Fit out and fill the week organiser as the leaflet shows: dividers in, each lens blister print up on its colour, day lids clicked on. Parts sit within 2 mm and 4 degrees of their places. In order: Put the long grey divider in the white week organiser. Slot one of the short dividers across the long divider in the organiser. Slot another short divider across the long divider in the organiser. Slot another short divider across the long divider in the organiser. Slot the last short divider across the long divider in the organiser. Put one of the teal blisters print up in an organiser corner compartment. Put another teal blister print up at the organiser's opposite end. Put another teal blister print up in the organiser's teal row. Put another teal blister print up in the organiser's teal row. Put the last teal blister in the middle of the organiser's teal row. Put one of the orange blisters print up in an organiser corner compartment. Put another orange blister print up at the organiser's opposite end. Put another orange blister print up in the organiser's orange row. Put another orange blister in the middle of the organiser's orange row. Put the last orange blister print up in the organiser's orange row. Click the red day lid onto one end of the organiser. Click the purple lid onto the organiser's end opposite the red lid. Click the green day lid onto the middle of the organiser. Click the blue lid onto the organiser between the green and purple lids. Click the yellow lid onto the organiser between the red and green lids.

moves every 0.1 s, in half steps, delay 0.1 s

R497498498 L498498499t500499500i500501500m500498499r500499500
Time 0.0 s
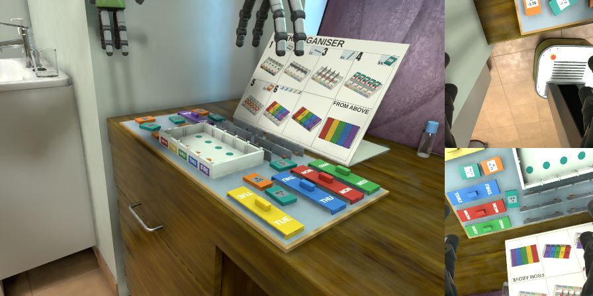C523 R522509403500600500462500592126t518426647i518574647m482574647r482426647e466471357 L431520473500600500539500408126t518574647i518426647m482426647r482574647e384483417

Rt500506500i500494500m500494500r500506500 L507504483t500494500i500506500m500506500r500494500
Rt500512500i500489500m500489500r500511500e502498501 L523514458t500489500i500512500m500512500r500488500e501520486
Rt500511500i500489500m500489500r500511500 L531520444500522500500t500489500i500511500m500512500r500489500
Rt500509499i500490499m500490499r500510499 L530520448500558500500t500491500i500511500m500511500r500489500
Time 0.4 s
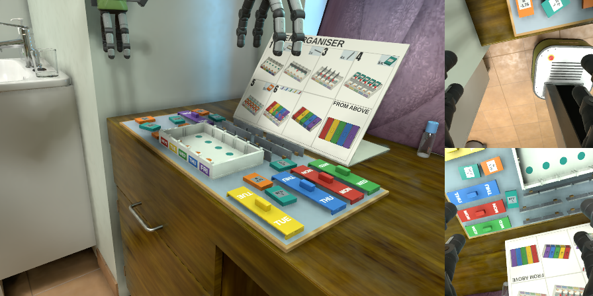C523 R522509404500600500462500592113t518436647i518565647m482565647r482435647e466471357 L434522468500600500538500407113t518565647i518436647m482435647r482564647e384485416

Rt500506500i500489500m500489500r500511500 L523514458500586500500t500494500i500511500m500511500r500489500
Rt500505500i500489500m500489500r500511500 L521514461500596500500t500495500i500511500m500512500r500489500
Rt500505500i500488500m500488500r500512500 L520514462498596499500t500495500i500511500m500511500r500489500e500510490
Rt500507500i500489500m500489500r500511500 L521514464498596499500t500493500i500511500m500512500r500489500e500504490
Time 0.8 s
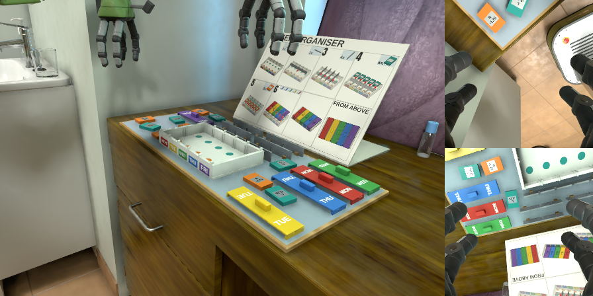C523 R522508404500600500462500592091t518444647i518551647m482551647r482449647e466471357 L440526459500600501479501402091t518556647i518449647m482449647r482551647e384490413

Rt500508500i500489500m500489500r500511500 L521512464500596500500t500492500i500511500m500512500r500489500e500504493
Rt500508500i500488500m500488500r500512500e502500501 L520514462500596500500t500491500i500511500m500512500r500489500e505510494
Rt500509500i500488500m500488500r500512500 L519512464500588500500t500491500i500512500m500512500r500488500e502506494
Rt500509500i500488500m500488500r500512500 L516510472500574500500t500491500i500512500m500512500r500488500e501500496
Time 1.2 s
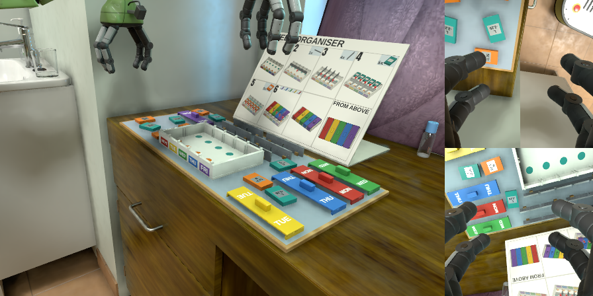C523 R522509404500600500462500592067t518454647i518537647m482537647r482463647e466471357 L444529452500600500422500437067t518546647i518462647m482463647r482538647e384491411

Rt500509500i500488500m500488500r500512500 L510506480500548500500t500492500i500512500m500512500r500488500e502498497
Rt500511500i500487500m500487500r500513500 Lt500489500i500513500m500512500r500487500e503498500
Rt500512500i500488500m500488500r500512500 L498500496498504499500t500488500i500513500m500513500r500487500
Rt500512500i500494500m500494500r500506500 L498498499t500487500i500506500m500506500r500494500
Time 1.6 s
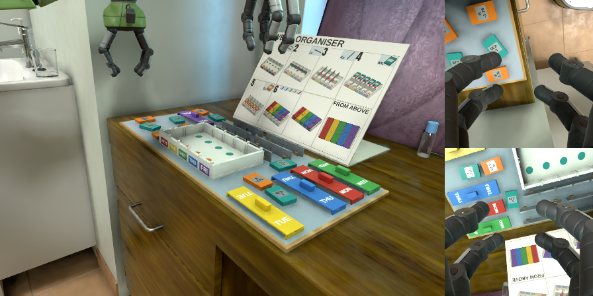C523 R522508404500600500462500592039t518467647i518522647m482522647r482478647e466471357 L446530449500600501408500462039t518533647i518477647m482478647r482523647e384491410

Rt500512500i500496500m500496500r500504500 L498498499500500500500t500487500i500506500m500506500r500494500
Rt500502499i500496499m500496499r500504499 Lt500487500
R498498496t500508497i500485495m500485495r500515495 Lt500493497i500514495m500514495r500486495
R496496495t500503500i500499500m500499500r500501500 Lt500498499i500502499m500501499r500498499
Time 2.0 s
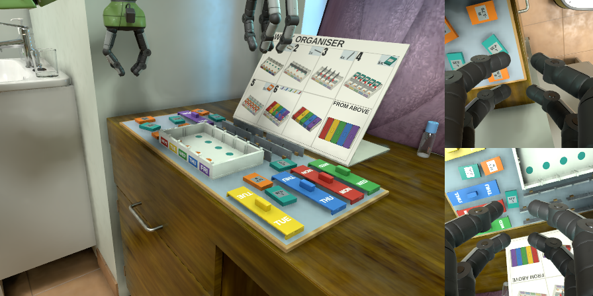C523 R522509404500600500462500592022t518478646i518516646m482516646r482484646e466471357 L446530449500600500408500462015t518517647i518485647m482485647r482515647e384491410

Lt500499500
Rt500502501 Li500495502m500495502r500505502
hold
Rt500502500
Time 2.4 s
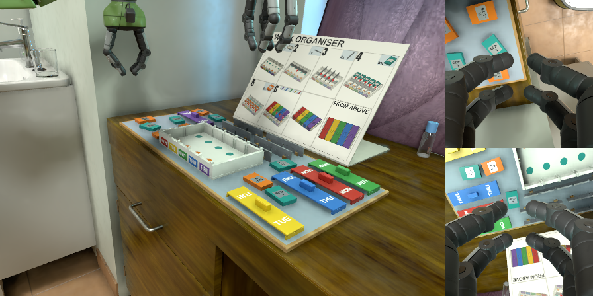C523 R522508403500600500462500592016t518483646i518515647m482515647r482485647e465471357 L446530449500600500408500462012t518515646i518486646m482486646r482514646e384491410

Ri500501500m500501500r500499500 B501499501
B508496510
B520489525
B533483541
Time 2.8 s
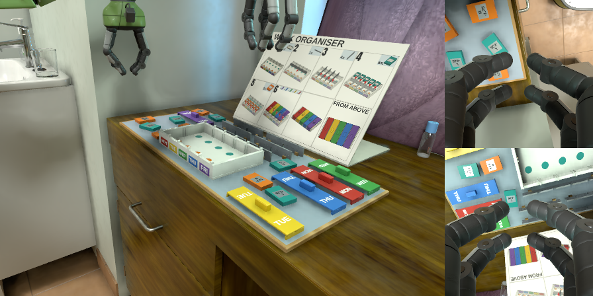C523 R523507407500600500459500591016t518484646i518516647m482516647r482484647e469471359 L446530451501600500409501459012t518515646i518486646m482486646r482514646e386491410

B542479552
B546477556
R506504500 B543478553
B535482544
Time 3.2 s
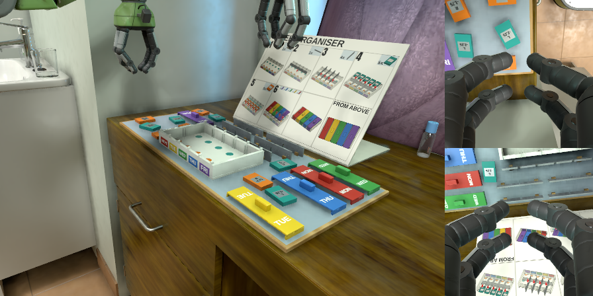C523 R535509428499600500446500584016t518484646i518516647m482516647r482484647e486471373 L452530460500600500416500446012t518515646i518486646m482486646r482514646e396491410

B523488530
hold
hold
hold
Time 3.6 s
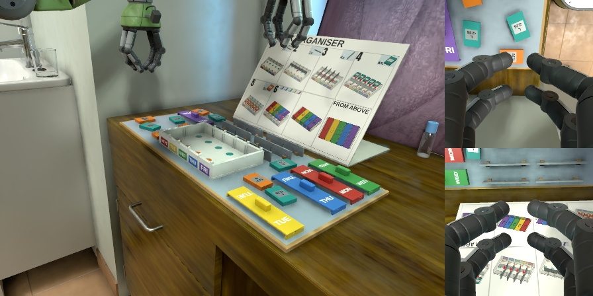C523 R537509436500600500441500581016t518484646i518516647m482516647r482484647e491471378 L452530463500600500419500441012t518515646i518486646m482486646r482514646e399491410

hold
hold
hold
hold
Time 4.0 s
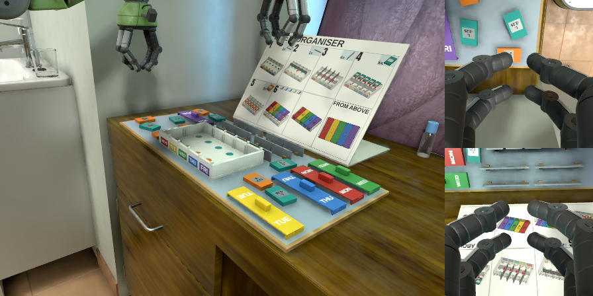C523 R536508436500600500441500581016t518484646i518516647m482516647r482484647e491471378 L451530463500600500419500441012t518515646i518486646m482486646r482514646e399491411

hold
hold
hold
R495500497500496500500 Lt500501500i500499500m500499500r500501500
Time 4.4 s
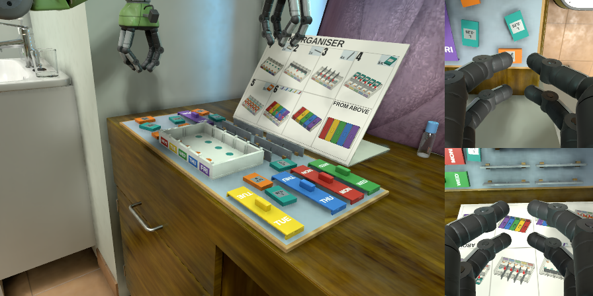C523 R535508436500600500441500581016t518484646i518516647m482516647r482484647e491471378 L451530463500600500419500441012t518515646i518486646m482486646r482514646e399491411

R481518493500474500500 Lt500502500i500498500m500498500r500502500
R463536487500448500500
R439554481500422500500
R426562479500406500500
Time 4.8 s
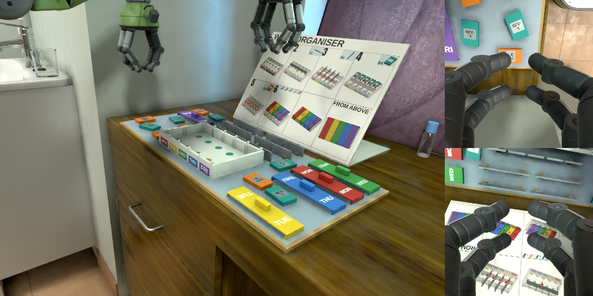C523 R531513435500600500423500564016t518484646i518516647m482516647r482484647e488474376 L451530463500600500419500441016t518516646i518484647m482484646r482516647e399491411

R422570477500398500500
R428574480500398500500
R439584481498396501500
R451588486498400501500
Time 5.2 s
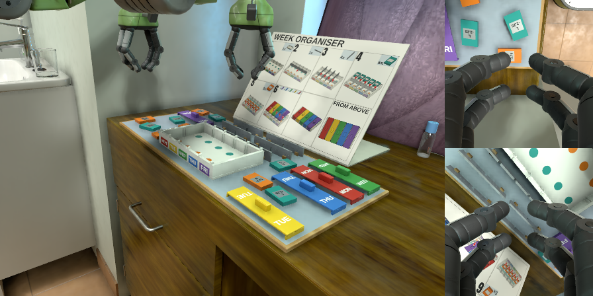C523 R516528431501600500400501498016t518484646i518516647m482516647r482484647e477486368 L451530463500600500419500441016t518516646i518484647m482484646r482516647e399491411

R468582490500412500500
R482566494500430500500
R492540494500460500500
hold
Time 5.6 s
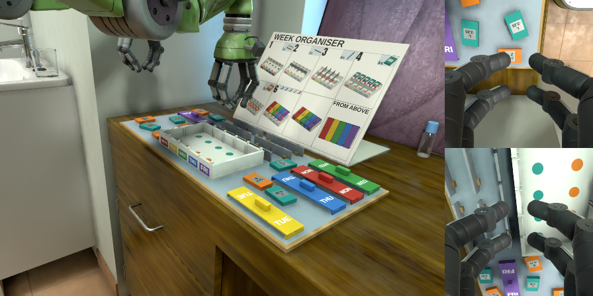C523 R510544429500600499418500443016t518484646i518516647m482516647r482484647e472494364 L451530463500600500419500441016t518516646i518484647m482484646r482516647e400491411

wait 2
R499498498500500500500
hold
L499498496
R500498497
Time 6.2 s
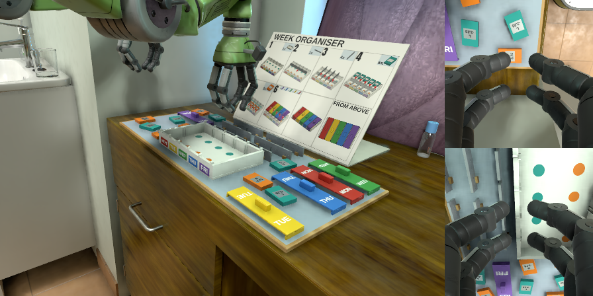C523 R510544429500600499419500442016t518484646i518516647m482516647r482484647e472494363 L451530463500600500419500441016t518516646i518484647m482484646r482516647e399491411

hold
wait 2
R499504498 L499502498
R499516498e500518500 L499516498e501518502
R499532498e500534500 L499532498e501534502
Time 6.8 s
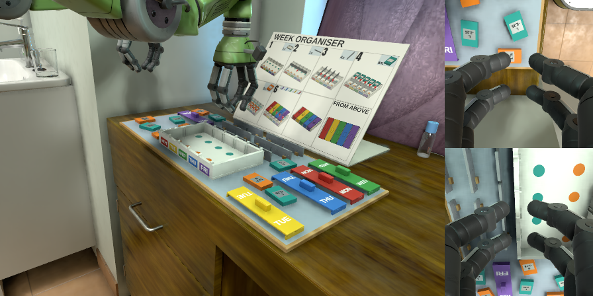C523 R510545429500600499419500442016t518484646i518516647m482516647r482484647e472494363 L451530463500600500419500441016t518516646i518484647m482484646r482516647e399491411

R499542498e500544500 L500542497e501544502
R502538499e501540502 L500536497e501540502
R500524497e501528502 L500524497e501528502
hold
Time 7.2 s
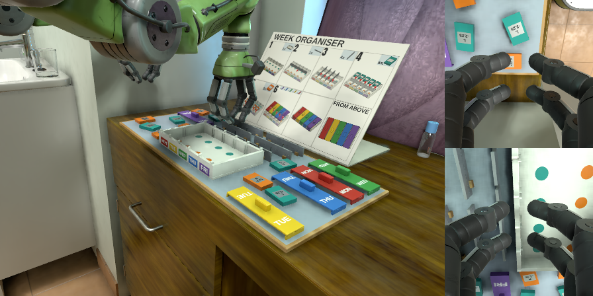C523 R510553429500600499419500442016t518484646i518516647m482516647r482484647e472502363 L451538463500600500419500441016t518516646i518484647m482484646r482516647e399499411

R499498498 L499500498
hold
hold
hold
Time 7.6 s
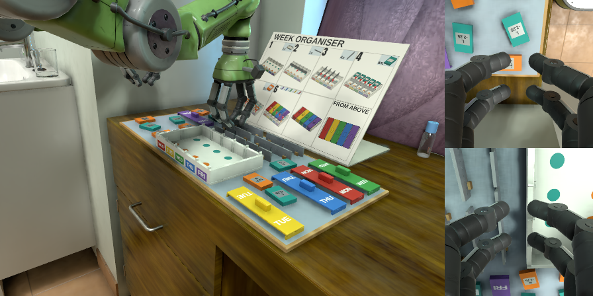C523 R510554429500600500419500442016t518484646i518516647m482516647r482484647e472504363 L451539463500600500419500441016t518516646i518484647m482484646r482516647e399500411

R511498509t500504500i500496500m500496500r500504500
R520500520t500505498i500491497m500491497r500509497
R524506524503500500500t500501500i500498500m500498500r500502500
R520512520t500503499i500495498m500495498r500505498
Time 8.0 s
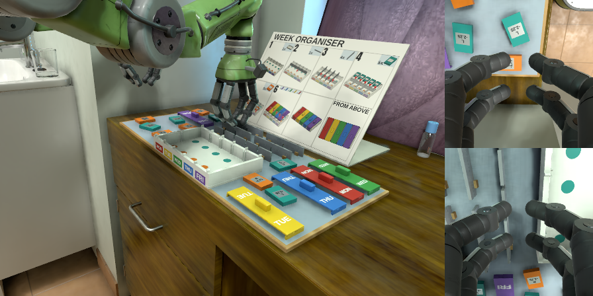C523 R512554431500600499419500442009t518487646i518513646m482512646r482488646e473502366 L451539463500600500419500441016t518516646i518484647m482484646r482516647e399500411

R512508511t500509497i500487495m500487495r500513495
Rt500499500i500499500m500499500r500501500
Rt500497502i500506503m500506503r500494503
Rt500496502i500507503
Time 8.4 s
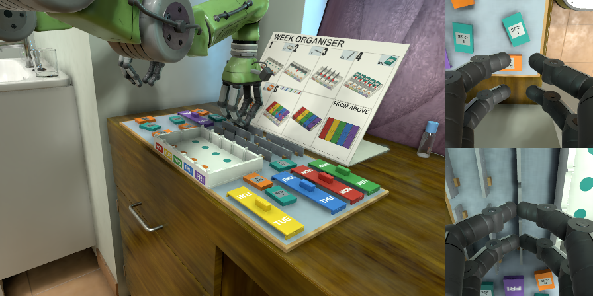C523 R515555435500600500419500442000t518491644i518505644m482507644r482493644e476501368 L451539463500600500419500441016t518516646i518484647m482484646r482516647e399500411

R499500498t500497501i500506501m500505501r500495501
R499506498500502500500m500503500r500497500
R499514498i500502500
R497520497
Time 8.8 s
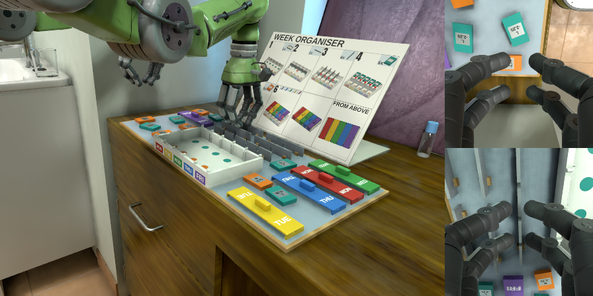C523 R515556434500600500419500442011t518486646i518513646m482513647r482487647e475501368 L451539463500600500419500441016t518516646i518484647m482484646r482516647e399500411

R497522497
R497514497
hold
hold
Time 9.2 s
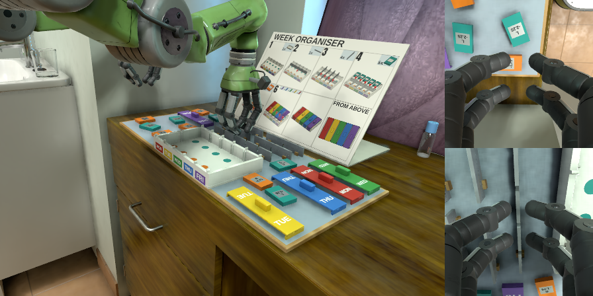C523 R514560434500600500418500442012t518486646i518514646m482514647r482486647e475503368 L451539463500600500419500441016t518516646i518484647m482484646r482516647e399500411

R502512499
R503526497
R503530497
R500522497500500500500
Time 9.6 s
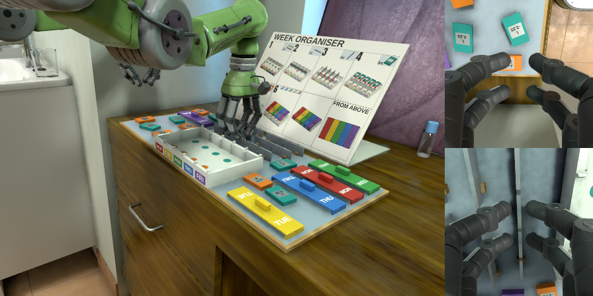C523 R515564434500600500418500442012t518486646i518514646m482514647r482486647e475504368 L451539463500600500419500441016t518516646i518484647m482484646r482516647e399500411

R499512498
hold
hold
hold
Rt500505500i500496500m500495500r500505500
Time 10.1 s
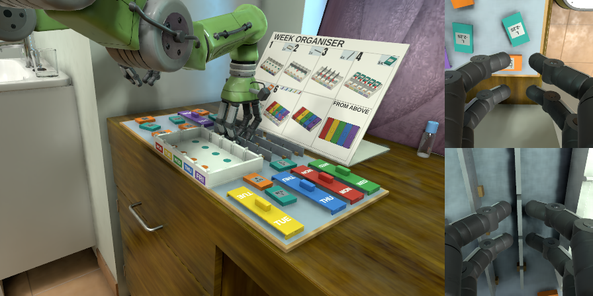C523 R515566435500600500418500442012t518486646i518514646m482514647r482486647e475504368 L451539463500600500419500441016t518516646i518484647m482484646r482516647e399500411

hold
Rt500505500i500495500m500495500r500505500
Rt500505500i500495500m500495500r500505500
Rt500505500i500495500m500495500r500505500
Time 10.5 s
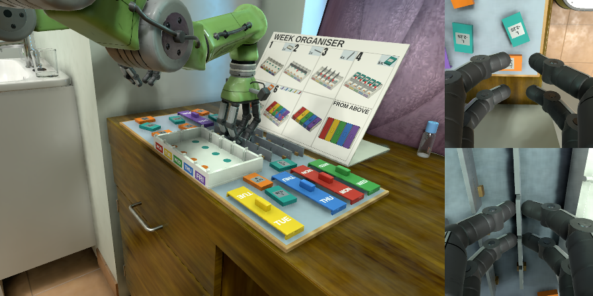C523 R515566435500600500418500442003t518491647i518510647m482510647r482491647e475504368 L451539463500600500419500441016t518516646i518484647m482484646r482516647e399500411

Rt500501499i500498499m500498499r500502499
Rt500509495i500486493m500485492r500514493
Rt500518489i500474484m500473483r500526484
Rt500524486i500467479m500466478r500533479
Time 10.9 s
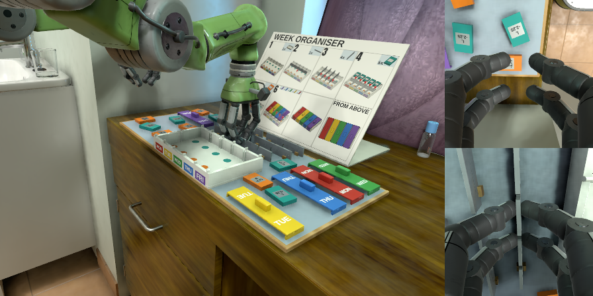C523 R515566434500600500418500442000t518493646i518507646m482508646r482493646e475504368 L451539463500600500419500441016t518516646i518484647m482484646r482516647e399500411

Rm500467479r500532479
R499492498t500522487i500469480m500468479r500531480
R499486498
R497472497
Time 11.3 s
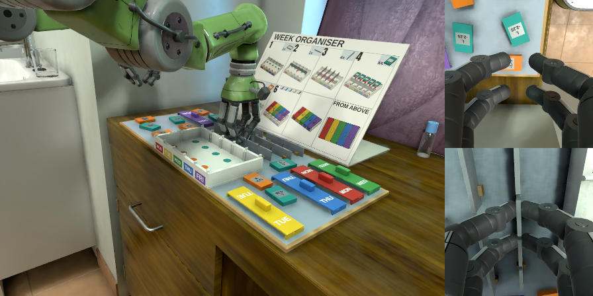C523 R515565435500600500418500442000t518494646i518507645m482507646r482494646e475504368 L451539463500600500419500441016t518516646i518484647m482484646r482516647e399500411

R496454493
R479440479
R455440457
R430458437
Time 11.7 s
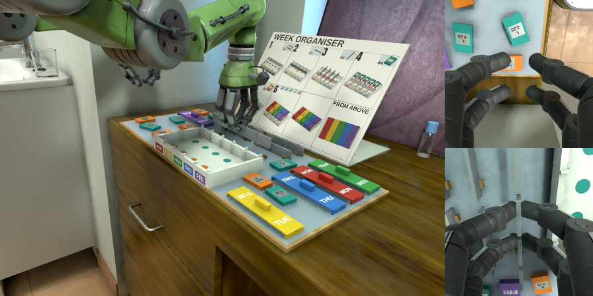C523 R512556432500600501418501442000t518494646i518507645m482507646r482494646e474503366 L451539463500600500419500441016t518516646i518484647m482484646r482516647e399500411

R418480426
R423500429
R440514443
R462516464
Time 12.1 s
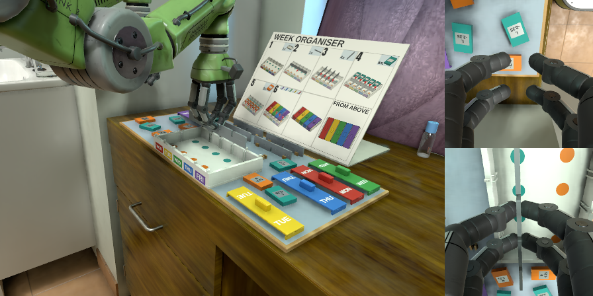C523 R497552418501600501418501442000t518494646i518507645m482507646r482494646e464508352 L451539463500600500419500441016t518516646i518484647m482484646r482516647e399500411

R481510484
R493502495
hold
hold
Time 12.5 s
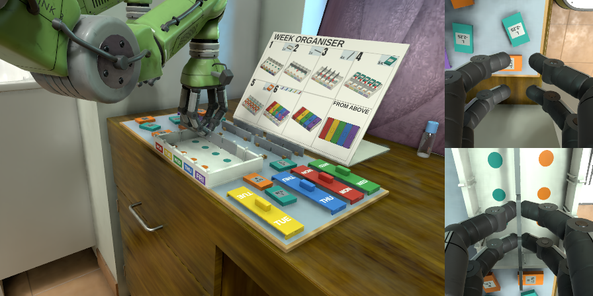C523 R493554415500600500418500442000t518494646i518507645m482507646r482494646e461511348 L451539463500600500419500441016t518516646i518484647m482484646r482516647e400500411

R499498493497498500500
R498502489
R499514490
R500524494
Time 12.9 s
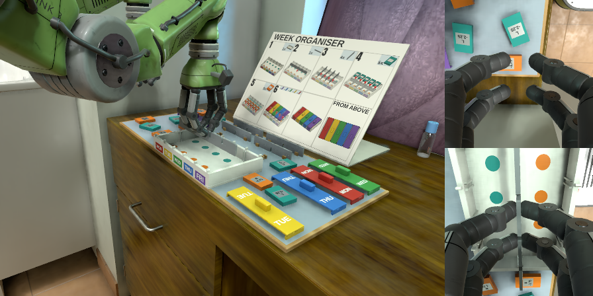C523 R493555414500600499419500442000t518494646i518507645m482507646r482494646e460511347 L451539463500600500419500441016t518516646i518484647m482484646r482516647e399500411

R500524497
R499520498
R499518498
R499520498502500499500
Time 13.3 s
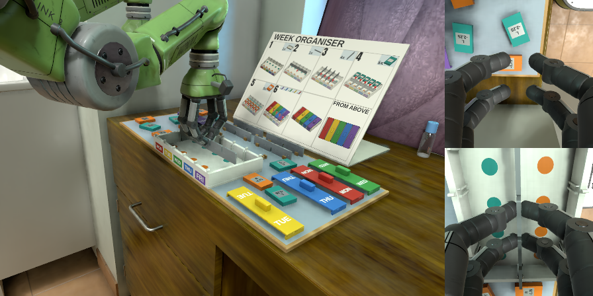C523 R493560414500600499419500442000t518494645i518507645m482507646r482494646e460512347 L451539463500600500419500441016t518516646i518484647m482484646r482516647e399500411

R499522498
R497524497
R499522496
R499522496
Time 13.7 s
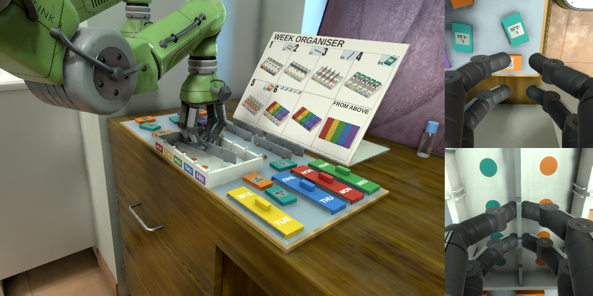C523 R493562414502600499419501442000t518494645i518507644m482507646r482494646e460514347 L451539463500600500419500441016t518516646i518484647m482484646r482516647e400500411

R499522496
R499522496
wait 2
R499508496
R499494496503498503500
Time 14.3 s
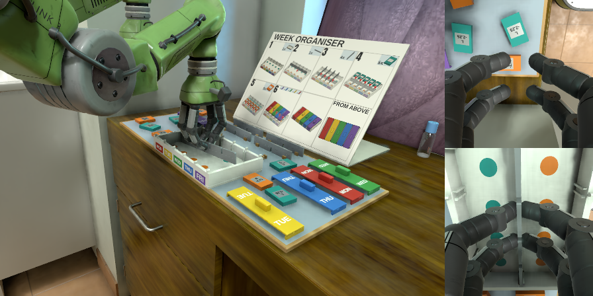C523 R493562414502600499419501442000t519494645i518507644m482507646r482494646e460514347 L451539463500600500419500441016t518516646i518484647m482484646r482516647e400500411

R500482497508498506500
R500472497512500508500
R499472496513500510500
R499474496512500508500
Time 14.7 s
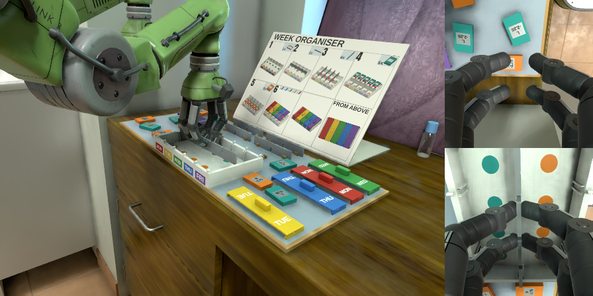C523 R493560414499600503419501441000t518494645i518507645m482507646r482494646e460514345 L451539463500600500419500441016t518516646i518484647m482484646r482516647e400500411

R500484497
hold
hold
hold
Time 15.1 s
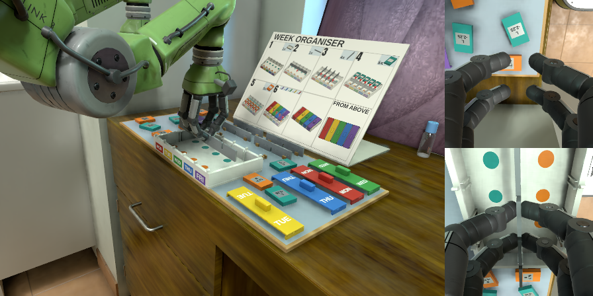C523 R493556414495600508419501441000t518494645i518507645m482507646r482494646e460514344 L451539463500600500419500441016t518516646i518484647m482484646r482516647e400500411

R497498497
R497498497
hold
R497500500
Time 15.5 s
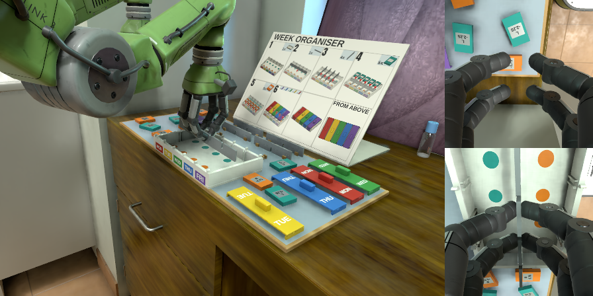C523 R493556414495600508419501441000t518494645i518507645m482507646r482494646e460514344 L451539463500600500419500441016t518516646i518484647m482484646r482516647e399500411

R497504500
R499508498
R500510497
R500508497
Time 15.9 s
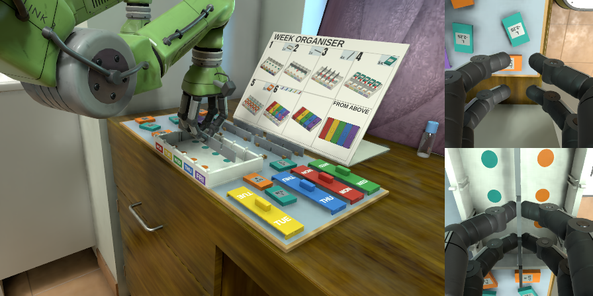C523 R493557414495600508419501441000t518494645i518507645m482507646r482494646e460514344 L451539463500600500419500441016t518516646i518484647m482484646r482516647e399500411

R500506497
hold
R500502497
R500504497499502498500
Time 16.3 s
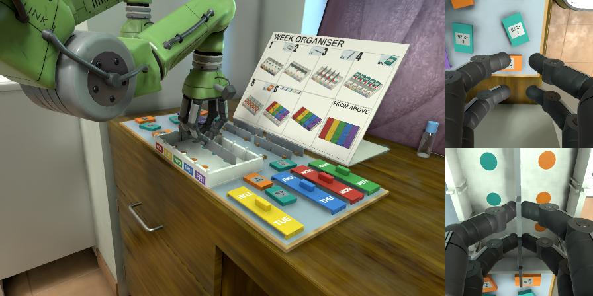C523 R493559414495600508419501441000t518494645i518507645m482507646r482494646e460515343 L451539463500600500419500441016t518516646i518484647m482484646r482516647e399500411

R499510498497502497500
R497514500496500495500
R497518500
R499522498
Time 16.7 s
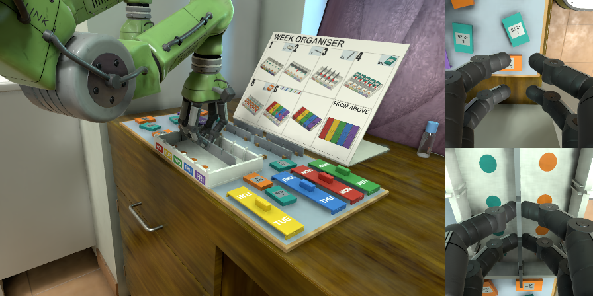C523 R493561414497600506419501442000t518494645i518507645m482507646r482494646e460515344 L451539463500600500419500441016t518516646i518484647m482484646r482516647e399500411

R499522498
R499516498500500500500
R499508498
hold
